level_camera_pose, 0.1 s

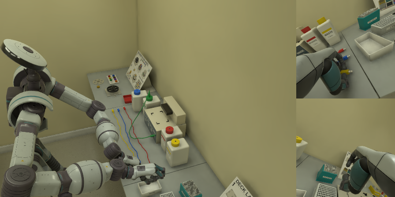R 51 1157 920, 54 84 5, 84 -54 6, 16, tips 24 32 133, 26 84 135, 9 54 93. L -96 1396 1153, 4 99 -9, -93 1 -36, 1, tips 22 -42 132, 30 -72 134, 9 -54 82. Base. Camera 1394, 0 56 83, 100 0 0
R513789480554584505584446506016t500500500i500500500m500500500 L476849538504599491407501464001t500500500i500500500m500500500 B500500500

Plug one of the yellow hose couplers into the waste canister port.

L476848539505600492406501465000t506483492i500517491m500500497
